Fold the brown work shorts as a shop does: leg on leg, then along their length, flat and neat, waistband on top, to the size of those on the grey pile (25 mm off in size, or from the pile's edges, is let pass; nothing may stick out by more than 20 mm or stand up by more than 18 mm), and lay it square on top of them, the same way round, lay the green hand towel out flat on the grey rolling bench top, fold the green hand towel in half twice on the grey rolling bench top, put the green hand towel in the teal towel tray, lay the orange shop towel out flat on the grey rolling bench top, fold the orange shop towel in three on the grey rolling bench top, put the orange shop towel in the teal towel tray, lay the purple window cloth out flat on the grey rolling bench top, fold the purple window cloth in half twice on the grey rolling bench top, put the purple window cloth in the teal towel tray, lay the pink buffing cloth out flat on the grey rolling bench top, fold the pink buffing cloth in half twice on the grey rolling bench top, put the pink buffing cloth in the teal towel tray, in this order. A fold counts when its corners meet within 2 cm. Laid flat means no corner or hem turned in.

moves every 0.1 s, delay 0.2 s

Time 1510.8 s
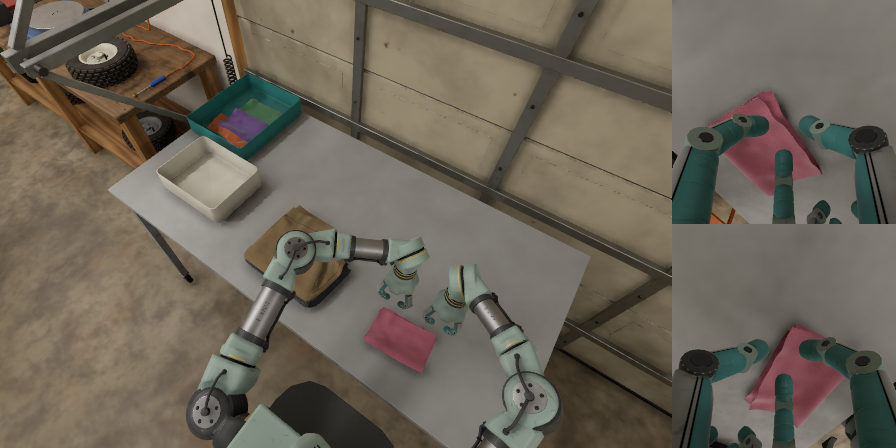C557 R577763342498600496448495415033t500475647i521512646m479512647e591689276 L546763360497600495552505585032t500524646i521488647m479488647e477696357

hold
R499499500
hold
L499499499
hold
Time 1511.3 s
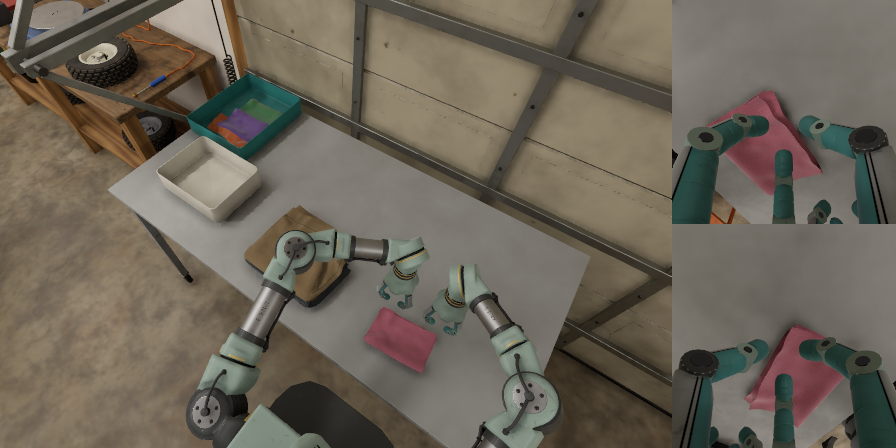C557 R577763342497600495448495415033t500475647i521512646m479512647e591689276 L546762360497600495552505585032t500524646i521488647m479488647e477696357

hold
L498502497500500498500
L497505496500499495500
L495509494501499491500
L493512493501499487500
L492515492501499485500
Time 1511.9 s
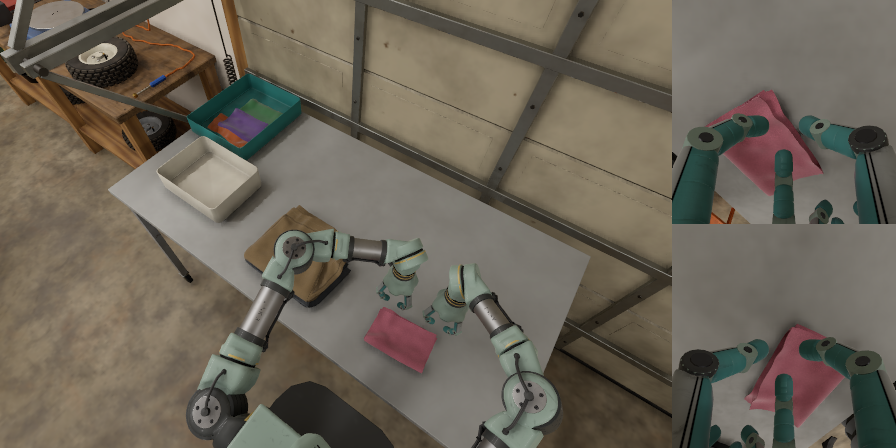C557 R577763342497600495448495415033t500475647i521512646m479512647e591689276 L546763359500600495552504586032t500524646i521488647m479488647e475697358

L493516492500499484500
L495516494500499487500
L497515497500499490500
L498514499
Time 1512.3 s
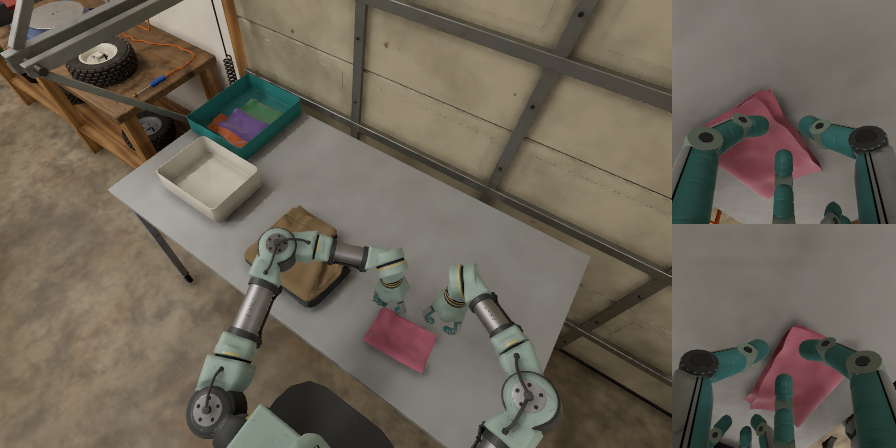C557 R576763342497600495448495415033t500475647i521512646m479512647e591689276 L544769357517599497550494586032t500524646i521488647m479488647e464703363

L499513500
L499512500
L500510500
L500507500
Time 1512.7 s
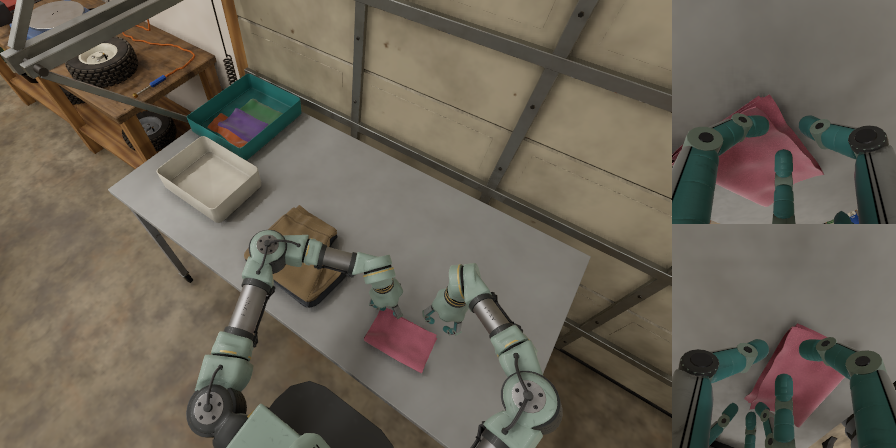C557 R576763342497600495448495415033t500475647i521512646m479512647e591689276 L543775357525597497549490587032t500524646i521488647m479488647e459710365

L500505500
hold
hold
hold
